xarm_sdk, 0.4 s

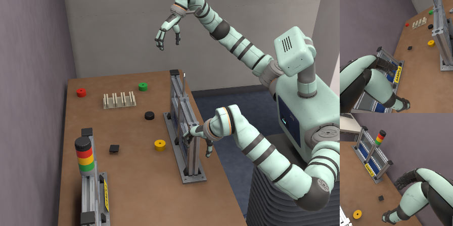R 555 -246 502, -5 11 -99, 94 33 -1, 59, tips 6 4 104, 17 75 106, 3 75 106. L 544 200 358, -3 -9 -100, -69 72 -4, 63, tips 5 -4 104, 18 -84 106, 3 -75 106. Base. Camera 796 1082 1142, -14 -80 -58, -98 18 0
right.set_servo_cartesian([554.9, -245.8, 502.4, -179.2, -6.8, 109.1])
right.set_gripper_position(620)
right.move_thumb(6.2, 3.9, 104.0)
right.move_index(17.4, 75.2, 105.9)
right.move_middle(3.3, 75.4, 105.5)
left.set_servo_cartesian([543.7, 200.3, 358.2, -177.6, -4.8, -136.4])
left.set_gripper_position(661)
left.move_thumb(5.2, -4.1, 103.6)
left.move_index(18.3, -83.6, 106.1)
left.move_middle(3.2, -75.1, 105.6)
base.move(0.0, 0.0, 0.0)

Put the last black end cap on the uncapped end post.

right.set_servo_cartesian([553.5, -245.6, 502.8, -179.2, -6.7, 109.0])
right.set_gripper_position(619)
right.move_thumb(6.2, 3.1, 103.8)
right.move_index(17.3, 75.6, 105.8)
right.move_middle(3.5, 75.5, 105.4)
left.set_servo_cartesian([542.4, 200.4, 358.8, -177.6, -4.7, -136.4])
left.move_thumb(5.2, -4.0, 103.5)
left.move_index(19.2, -84.7, 105.8)
left.move_middle(3.2, -75.2, 105.6)
base.move(11.7, 3.3, -2.8)
